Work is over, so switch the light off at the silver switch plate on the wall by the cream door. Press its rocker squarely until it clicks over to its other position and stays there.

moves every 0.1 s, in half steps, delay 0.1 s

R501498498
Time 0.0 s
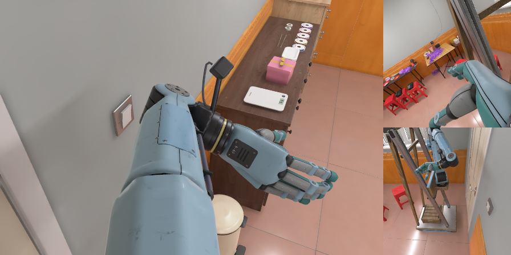C541 R551594342583542536542495409096t515488623i521606624m504606625r487607622l472604602e500557256

Rt507504501i500503499m500501500
Rt537527501i501509496m500509499r500504499
Rt558557487i503525486m500522495r499513495l497504497
Rt551582467i505531479m500539482r497528485l494509493
Rt512588453i505530475m500536479r495531480l490516486
Rt486563463i503515485l491516485
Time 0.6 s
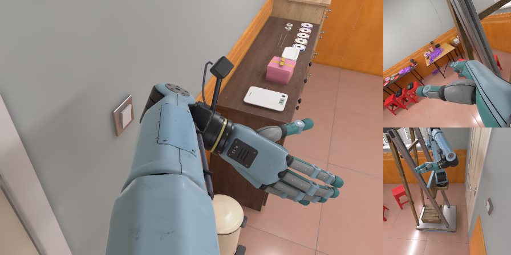C541 R551594342583542536542495409056t580569596i526637605m504644611r485633609l467611598e500557256

Ri501504496m501508493r498509492l494508492
Rt488510495i499498502m501499501l497503497
Rt495494505i493476518m500478515r501488509l499499500
Rt492479512i490442527m499425517r503448520l502477512
Rt483465511i492420520m501399482r506409497l511437506
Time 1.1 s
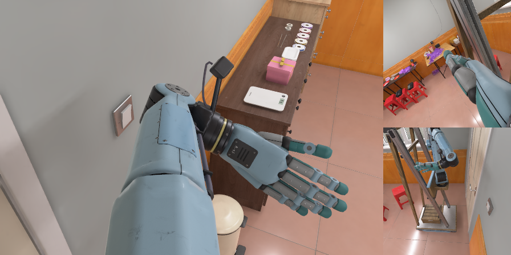C541 R551594342583542536542495409020t557598580i522628612m504638614r483635607l461617592e500557256

Rt471456501i498435507m502420455r506415459l515424477
Rt473464494i501463498m503465454r504451450l512447458
hold
Rt490489497i500498499
Rt496497497i500498500r500500495l501500495
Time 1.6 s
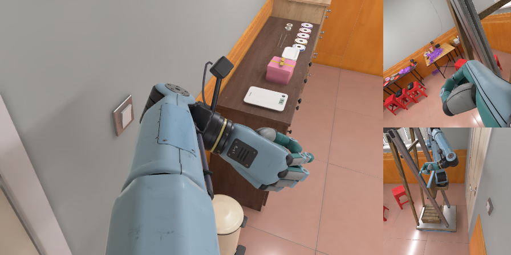C541 R551594342583542536542495409000t525547583i517552626m506544575r490540571l478538564e500557256

R492506507502494501500t497497498i500496499r500500496l500501496
R478516517504486500500i500497499
R462528533507474500500i500497499
R448538546511464502500
R438544554512458503500
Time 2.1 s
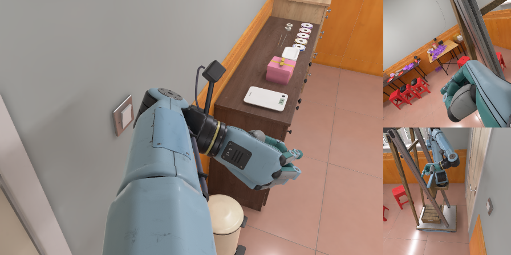C541 R546598346579541546551498414000t521544580i517546624m506544575r490540566l478539560e500557255

R433546556512456503500
R433546556512456503500
R434546554511456504500
R437544553511456504500
R436542551511456504500
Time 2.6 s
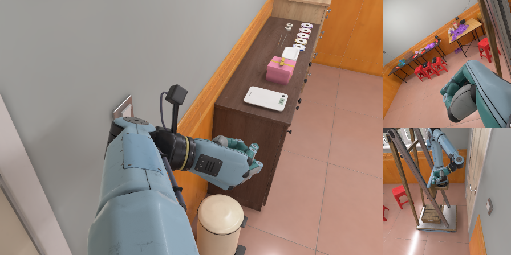C541 R531608360558537572576506435000t521544580i517546624m506544575r490540566l478539560e501557255

R438540547511456504500
R440538544511454504500
R441536542510454506500
R441536542510454506500
R439536541510454506500
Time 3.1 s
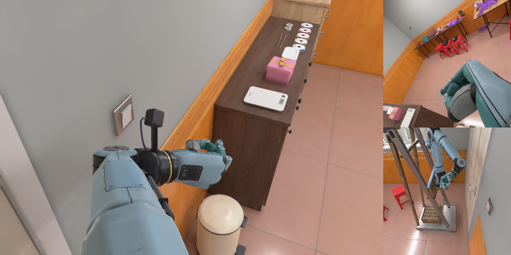C541 R516617372529531590593513465000t521544580i517546624m506544575r490540566l478539560e502557255

R440534539509454505500
R440532539508454507500
R442530540508456507500
R442528540508454507500
R440526539507454508500
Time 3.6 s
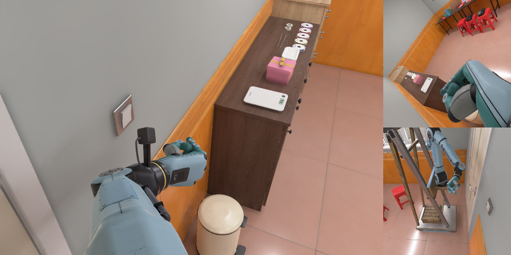C541 R501624382496525597598519499000t521544580i517546624m506544575r490540566l478539560e502557257

R440524539507454508500
R440524539507456508500
R448520534505460507500
R459516527503466506500
R474508517502478504500
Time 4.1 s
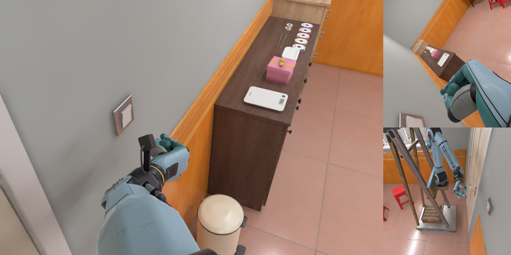C541 R486630390463519591592524532000t521544580i517546624m506544575r490540566l478539560e502556264

R489502507502488501500
hold
R501498498
hold
hold
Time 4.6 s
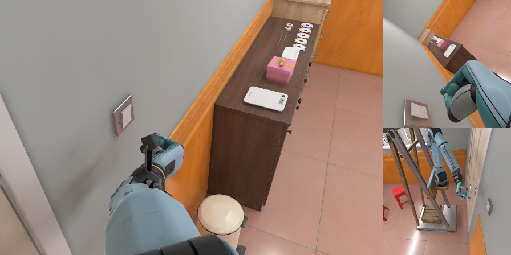C541 R483631392456518588589525539000t521544580i517546624m506544575r490540566l478539560e502556265

hold
hold
R501496498
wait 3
R494500522502492504500
R485502549508484507500
R474506577510474510500
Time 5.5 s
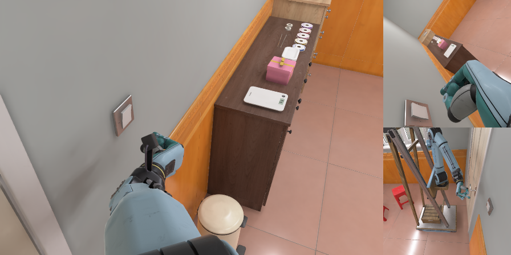C541 R482630395452516586587525543000t521544580i517546624m506544575r490540566l478539560e501556268

R465504588511466513500
R459504583511462513500
R456504572511464513500
R454502552509470512500
R455500534507478508500
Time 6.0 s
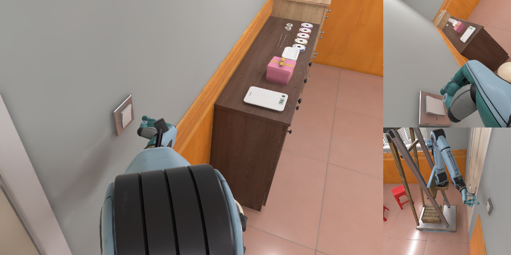C541 R473631411433505574572528563000t521544580i517546624m506544575r490540566l478539560e499559288

R461498519504486505500e502508533
R467498513e501506522
R473498510e500504516
R477498508
R485498503
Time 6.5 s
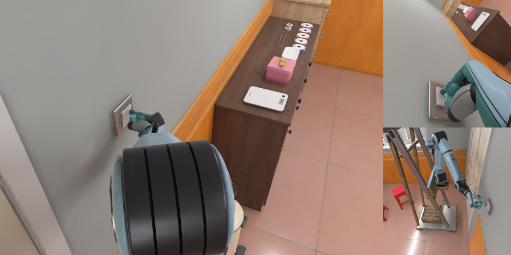C541 R465631416427502568566529570000t521544580i517546624m506544575r490540566l478539560e499560293

R496498500
R514498492
R538496483
R571496469
R596498459
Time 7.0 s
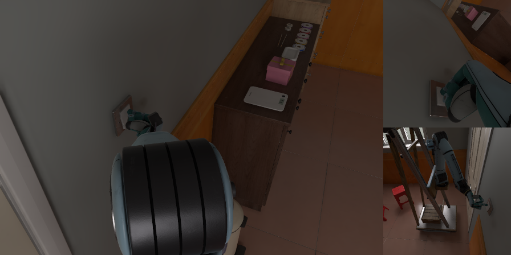C541 R469631414427501568566529570000t521544580i518546624m506544575r490540566l478539560e500559291

R602498455
R589498459
R557498473i500502501
hold
R507500495
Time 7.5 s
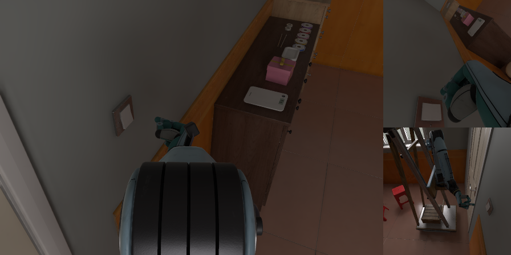C541 R486631407427502568566529570000t521544580i518547624m506544575r490540566l478539560e503558285

hold
hold
Rt500501502i499503501
Rt499499518i499515504m499501511r500499505l500499501
Rt497481538i500536504m498510531r499502526l501497514
Rt495458541i502547501m498538547r498528551l499510539
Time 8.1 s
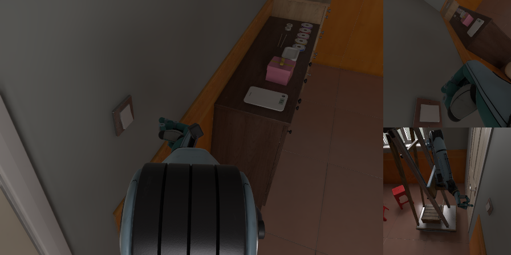C541 R486631407427502568566529570007t519537608i517571629m505547596r490538583l479536568e503558285

Rt495448525i504543496m498559538r497557549l495543547
Rt497460506i504526495m499552518r499558529l493566528
Rt499481498m500529503r500538506l496551506
Rt500493498i501507498m500510499r500517498l499524495
Rr500510498l501508496
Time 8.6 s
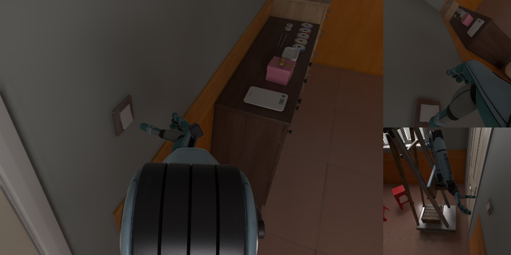C541 R486631407427502568566529570096t515489623i521603625m504605625r488602622l472599605e503558285

Rl500506497
Rt500499500
hold
hold
hold
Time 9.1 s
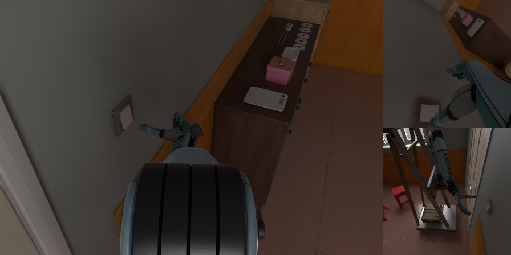C541 R486631407427502568566529570096t515488623i521606624m504606625r488607622l472604602e503558285

hold
hold
hold
hold
hold
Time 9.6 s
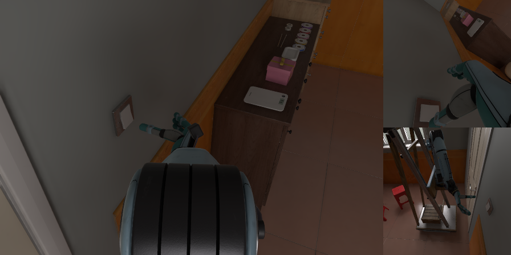C541 R486631407427502568566529570096t515488623i521606624m504606625r488607622l472604602e503558285

hold
hold
hold
hold
hold
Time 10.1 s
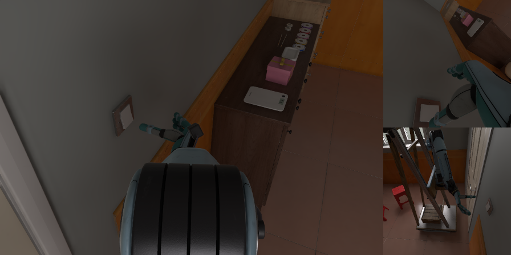C541 R486631407427502568566529570096t515488623i521606624m504606625r488607622l472604602e503558285

done
